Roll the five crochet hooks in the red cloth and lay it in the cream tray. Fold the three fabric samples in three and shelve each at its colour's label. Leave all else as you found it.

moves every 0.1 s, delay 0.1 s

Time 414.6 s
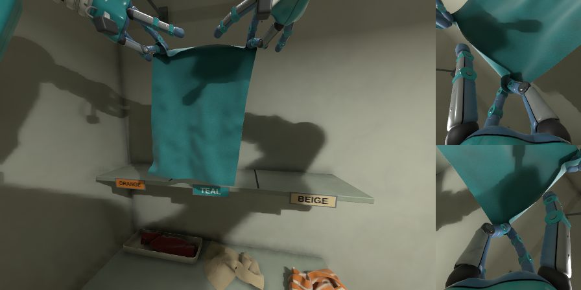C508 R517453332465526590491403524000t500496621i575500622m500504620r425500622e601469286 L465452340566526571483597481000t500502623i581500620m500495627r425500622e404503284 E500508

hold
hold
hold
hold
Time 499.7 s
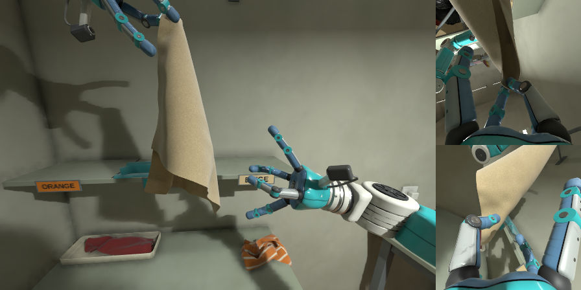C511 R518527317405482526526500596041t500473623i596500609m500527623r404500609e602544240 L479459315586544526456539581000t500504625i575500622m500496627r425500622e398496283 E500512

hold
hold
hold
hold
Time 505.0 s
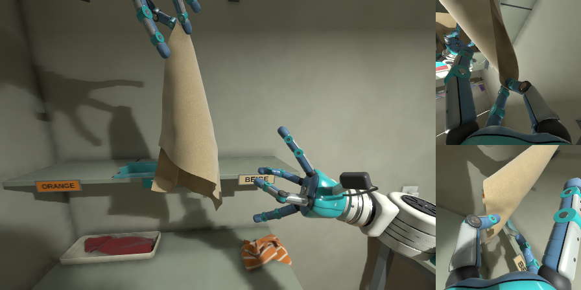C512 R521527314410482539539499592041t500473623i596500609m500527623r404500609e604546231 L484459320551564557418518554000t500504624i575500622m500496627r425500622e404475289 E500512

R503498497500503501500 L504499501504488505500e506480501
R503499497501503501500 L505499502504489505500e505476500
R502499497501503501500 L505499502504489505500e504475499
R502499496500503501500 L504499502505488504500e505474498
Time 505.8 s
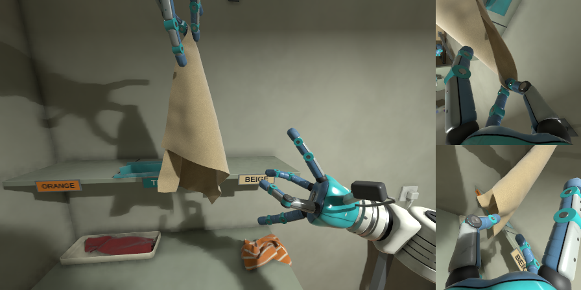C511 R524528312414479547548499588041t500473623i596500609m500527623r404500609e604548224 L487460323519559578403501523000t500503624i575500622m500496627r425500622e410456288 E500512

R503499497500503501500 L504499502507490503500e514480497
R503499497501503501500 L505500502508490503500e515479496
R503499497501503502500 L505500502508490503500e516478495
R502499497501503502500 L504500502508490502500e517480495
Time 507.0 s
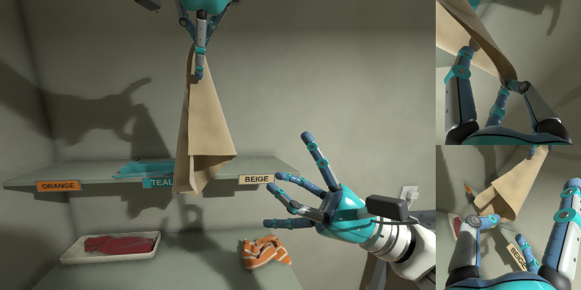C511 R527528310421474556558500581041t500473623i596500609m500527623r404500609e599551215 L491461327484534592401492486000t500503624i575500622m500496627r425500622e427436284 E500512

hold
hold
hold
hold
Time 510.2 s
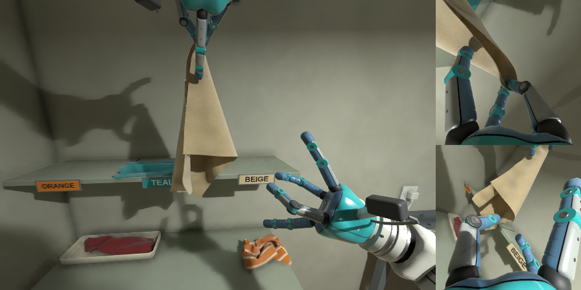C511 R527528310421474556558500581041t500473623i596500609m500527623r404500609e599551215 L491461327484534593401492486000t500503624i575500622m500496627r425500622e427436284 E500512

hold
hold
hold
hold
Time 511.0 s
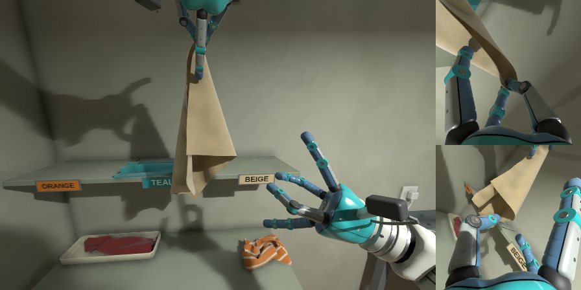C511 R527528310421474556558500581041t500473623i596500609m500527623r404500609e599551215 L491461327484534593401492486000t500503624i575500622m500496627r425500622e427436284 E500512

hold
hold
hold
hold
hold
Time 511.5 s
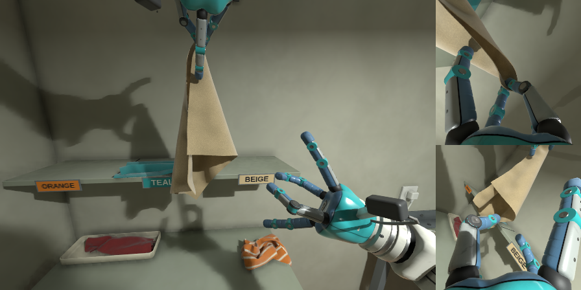C511 R527528310421474556558500581041t500473623i596500609m500527623r404500609e599551215 L491461327484534593401492486000t500503624i575500622m500496627r425500622e427436284 E500512

hold
hold
hold
hold
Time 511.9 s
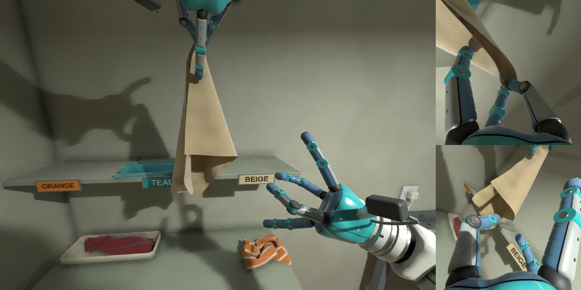C511 R527528310421474556558500581041t500473623i596500609m500527623r404500609e599551215 L491461327484534593401492486000t500503624i575500622m500496627r425500622e427436284 E500512

hold
R499498499502502498500
R498498499504505496500t500501500m500498500
R497498498506508493500m500499500
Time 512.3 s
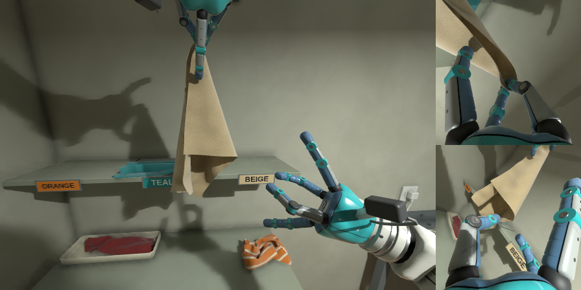C511 R527528310422475557560497580041t500473623i596500609m500527623r404500609e599551215 L491461327484534593401492486000t500503624i575500622m500496627r425500622e427436284 E500512

R496498497507510491500
R496498497507510491500
R496498497508510491500t500501500m500498500
R495498497508511491500m500499500
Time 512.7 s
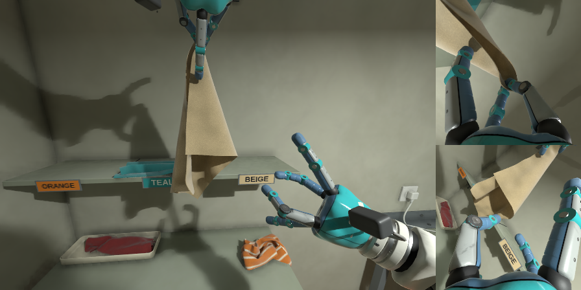C511 R525528310428478566569481570039t500474623i596500609m500526623r404500609e600551213 L491461327484534593401492486000t500503624i575500622m500496627r425500622e427436284 E500512

R494498497508511491500
R495497497509511491500
R496498498508511491500t500501500m500498500
R495499498508511491500m500499500
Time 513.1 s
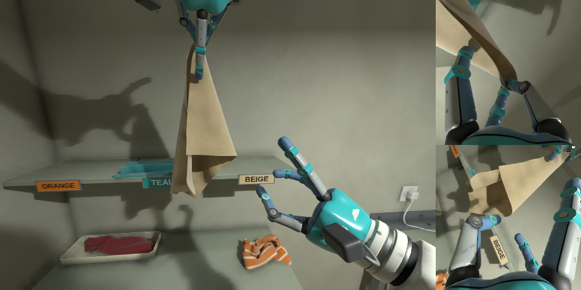C511 R523528309437478574576463554037t500475623i596500609m500525623r404500609e610546220 L491461327484534593401492486000t500503624i575500622m500496627r425500622e427436284 E500512

R494498498508511491500
R493497497508511491500
R494497498508511491500t500501500
R494498498508511491500
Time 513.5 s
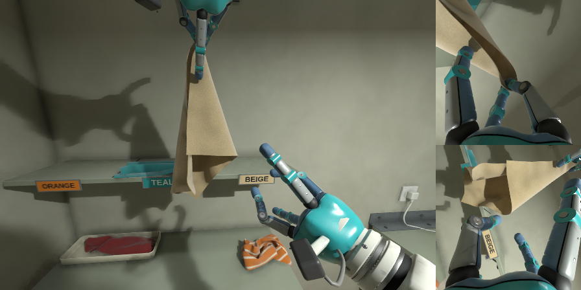C511 R521528308447477581577447535035t500476623i596500609m500524623r404500609e610545224 L491461327484534593401492486000t500503624i575500622m500496627r425500622e427436284 E500512

R493498498508510491500m500499500
R492498497508510491500
R492497498509511492500t500501500m500498500
R491497498509511492500m500499500
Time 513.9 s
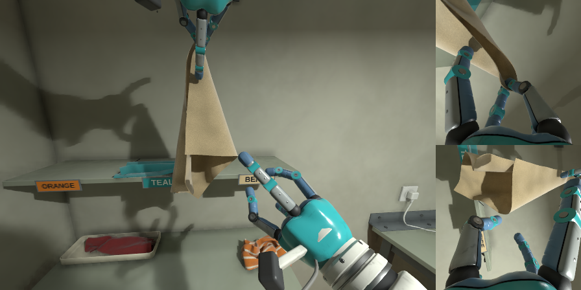C511 R518527308457473586573434516034t500476623i596500609m500523623r404500609e604548224 L491461327484534593401492486000t500503624i575500622m500496627r425500622e427436284 E500512

R490497498508511491500
R490497498508511491500
R489498498509511492500t500501500m500498500
R488497498509511492500m500499500
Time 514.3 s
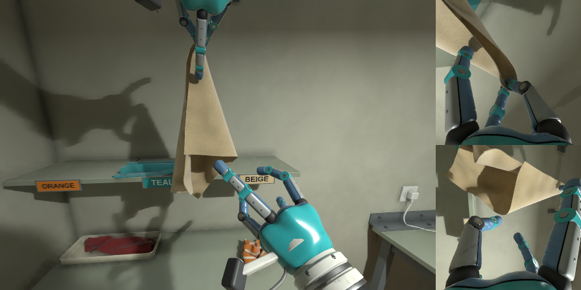C511 R514526307467466588565424495032t500477623i596500609m500523623r404500609e594552223 L491461327484534593401492486000t500503624i575500622m500496627r425500622e427436284 E500512

R486495497509511492500
R484494497509511492500m500501500
R481494497508510493500m500500501
R479493497507508494500m500500501
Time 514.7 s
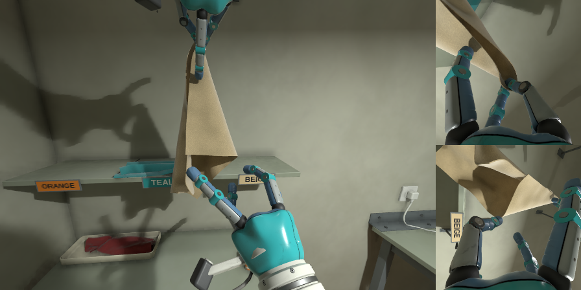C511 R508525306478458588553419474031t500478623i596500609m500522623r404500609e584555224 L491461327484534593401492486000t500503624i575500622m500496627r425500622e427436284 E500512

R478492497505506495500m500499500
R478491501503504497500
R480490507m500500499
R484490513e484496515
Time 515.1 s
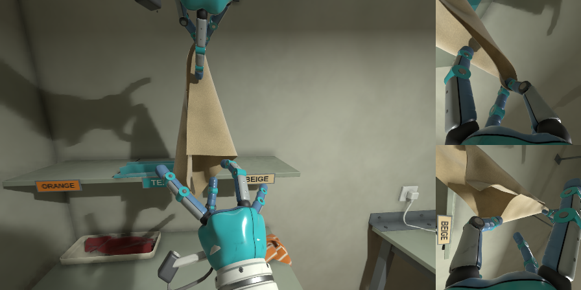C511 R499522307482453586545418465030t500478623i596500609m500521623r404500609e573556226 L491461327484534593401492486000t500503624i575500622m500496627r425500622e427436284 E500512

R487490517
R489490519
R491490519
R494492516
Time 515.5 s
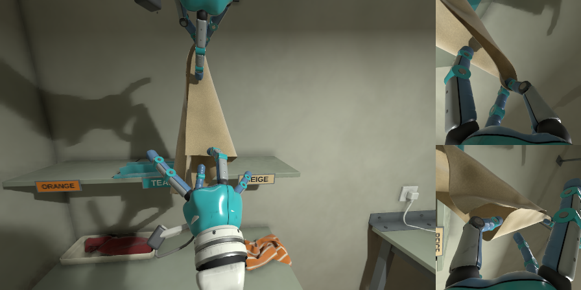C512 R493518314482453586545418465030t500478623i596500609m500522623r404500609e566554233 L491461327484534593401492486000t500503624i575500622m500496627r425500622e427436284 E500512

R496494511
R499496505
R500497501 L500498499
hold
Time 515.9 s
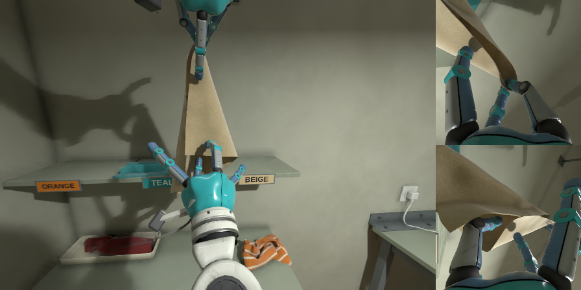C512 R492517319482453586545418465030t500478623i596500609m500522623r404500609e563553237 L491461327484534593401492486000t500503624i575500622m500496627r425500622e427436284 E500512

R500498499
hold
R500497499
R499494499
R498491500
R498490500
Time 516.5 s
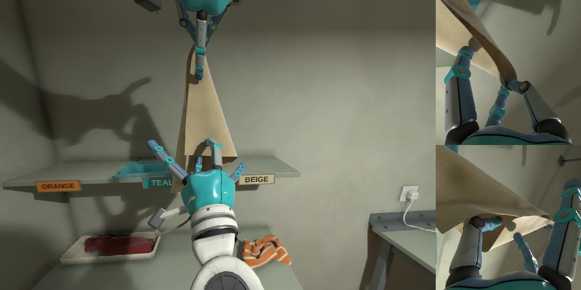C511 R491516319482453586545418465030t500478623i596500609m500522623r404500609e562553237 L491461327484534593401492486000t500503624i575500622m500496627r425500622e427436284 E500512

R498489500
R498489500
R499491500
R499493500
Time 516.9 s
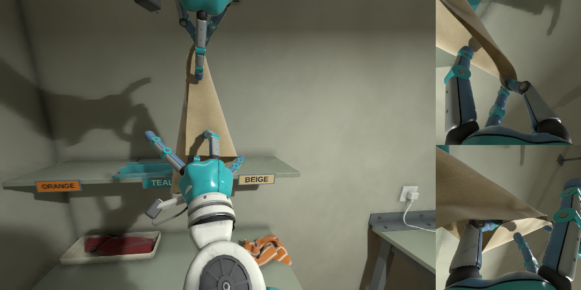C511 R490512319482453586545418465030t500478623i596500609m500522623r404500609e561552237 L491461327484534593401492486000t500503624i575500622m500496627r425500622e427436284 E500512

hold
R500497499
hold
hold
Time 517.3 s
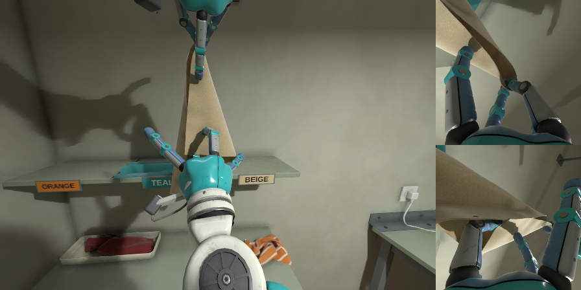C511 R490511319482453586545418465030t500478623i596500609m500522623r404500609e560552237 L491461327484534593401492486000t500503624i575500622m500496627r425500622e427436284 E500512

R499500500t500503500m500497500
R498501500t500504498m500495498
R498502500t500514493i497500503m500479490r503500503
R498502499t500506500i501500500m500494500r499500500
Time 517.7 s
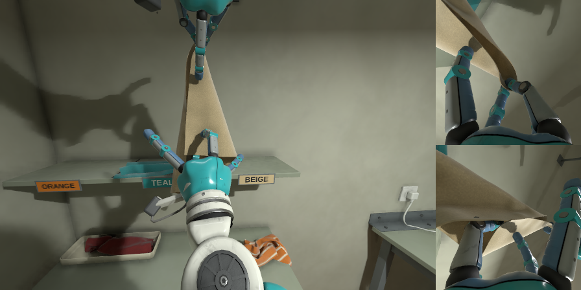C511 R490511320482453587545418465024t500481622i596500609m500519622r404500609e560552237 L491461327484534593401492486000t500503624i575500622m500496627r425500622e427436284 E500512

R498502499t500502501m500499501
R498501499t500505498i499500501m500492496r502500501
R498500499t500519488i497500503m500474481r504500503
R499500499t500524483i494500505m500468473r506500505
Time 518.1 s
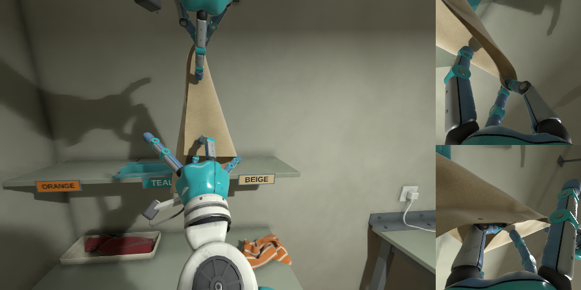C511 R489513320482453586545418465006t500489620i595500610m500509619r406500611e560552237 L491461327484534593401492486000t500503624i575500622m500496627r425500622e427436284 E500512

Rt500518487i493500505m500475479r505500504
Rt500518487i494500505r504500503
R500498499i495500504
Rt500519486i494500504m500474478r503500502
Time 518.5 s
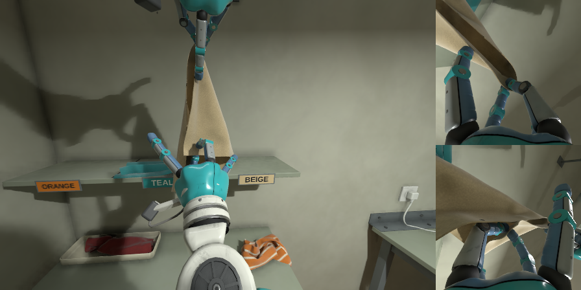C511 R489513320482453586545418465000t500492619i588500615m500505617r413500616e559552237 L491461327484534593401492486000t500503624i575500622m500496627r425500622e427436284 E500512

Ri496500502
Ri498500501
Rt500520485r501500501
Rr501500501
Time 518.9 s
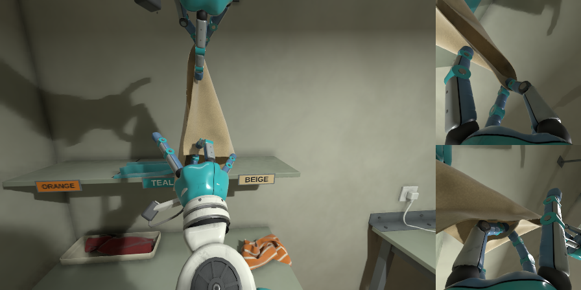C511 R489513320482453586545418465000t500492619i581500620m500505618r415500618e559552237 L491461327484534593401492486000t500503624i575500622m500496627r425500622e427436284 E500512

Rm500473477
Rr501500500
hold
Rm500473476r499500499
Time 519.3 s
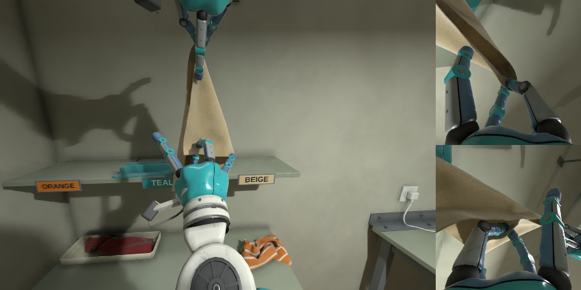C511 R489513320482453586545418465000t500492620i581500620m500505618r417500619e559552237 L491461327484534593401492486000t500503624i575500622m500496627r425500622e427436284 E500512

Rt500521484r503500501
Rr505500502
Rr505500503
Rr505500502
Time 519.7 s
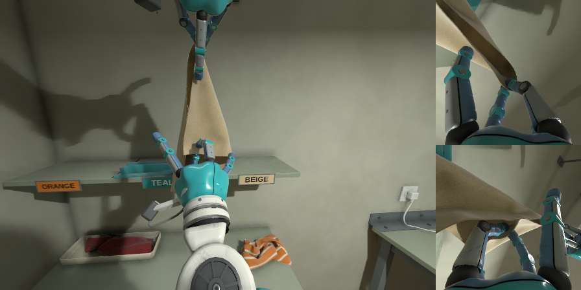C511 R489513320482453586545418465000t500492620i581500620m500505618r420500620e559552237 L491461327484534593401492486000t500503624i575500622m500496627r425500622e427436284 E500512

Rr504500502
Rr503500501
hold
hold
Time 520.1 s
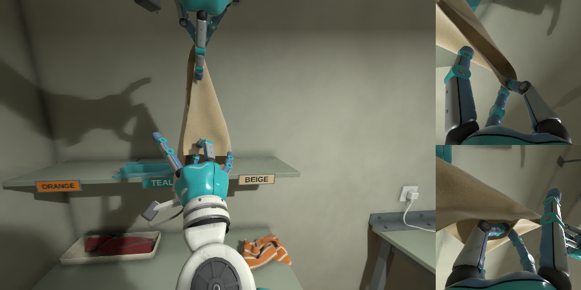C511 R489513320482453586545418465000t500492620i581500620m500505618r424500622e559552237 L491461327484534593401492486000t500503624i575500622m500496627r425500622e427436284 E500512

hold
hold
hold
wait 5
Rm500472475
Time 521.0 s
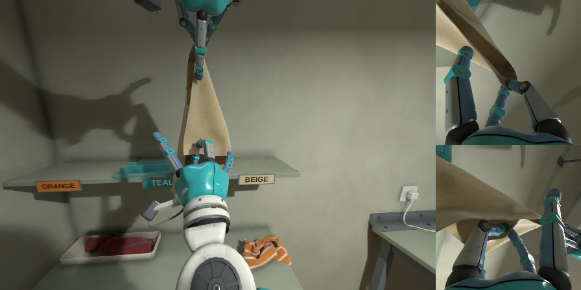C511 R489513320482453586545418465000t500492620i581500620m500505618r424500622e559552237 L491461327484534593401492486000t500503624i575500622m500496627r425500622e427436284 E500512

hold
hold
hold
hold
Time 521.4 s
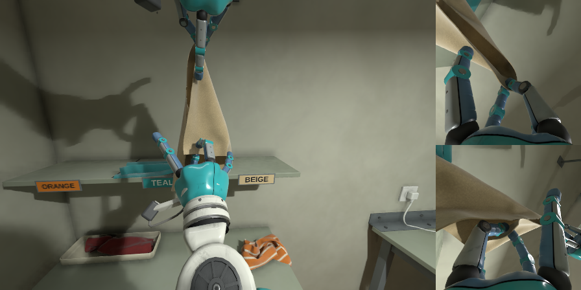C511 R489513320482453586545418465000t500492620i581500620m500505618r424500622e559552237 L491461327484534593401492486000t500503624i575500622m500496627r425500622e427436284 E500512

hold
hold
hold
hold
hold
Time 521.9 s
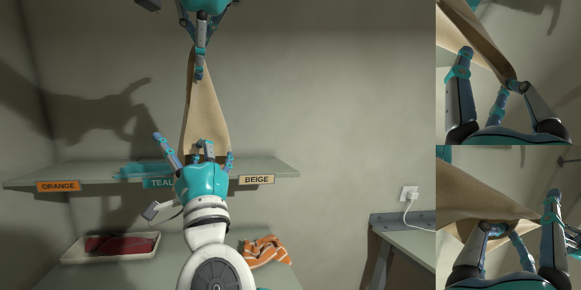C511 R489513320482453586545418465000t500492620i581500620m500505619r424500622e559552237 L491461327484534593401492486000t500503624i575500622m500496627r425500622e427436284 E500512

hold
hold
hold
hold
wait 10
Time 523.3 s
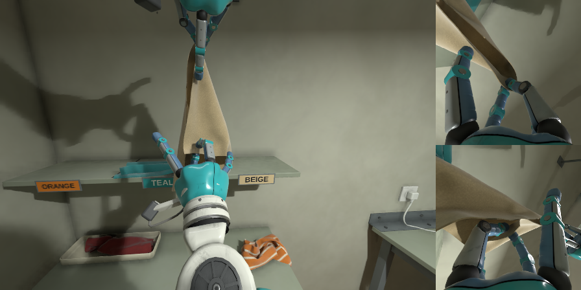C511 R489513320482453586545418465000t500492620i581500620m500505619r424500622e559552237 L491461327484534593401492486000t500503624i575500622m500496627r425500622e427436284 E500512

hold
hold
hold
hold
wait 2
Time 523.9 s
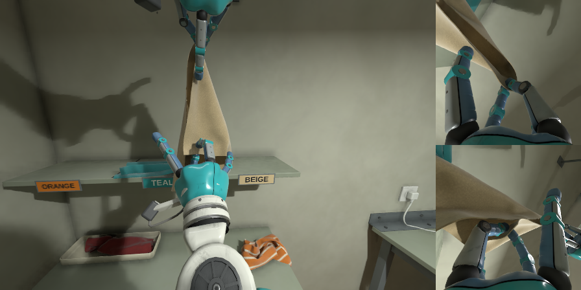C511 R489513320482453586545418465000t500492620i581500620m500505619r424500622e559552237 L491461327484534593401492486000t500503624i575500622m500496627r425500622e427436284 E500512

hold
hold
hold
hold
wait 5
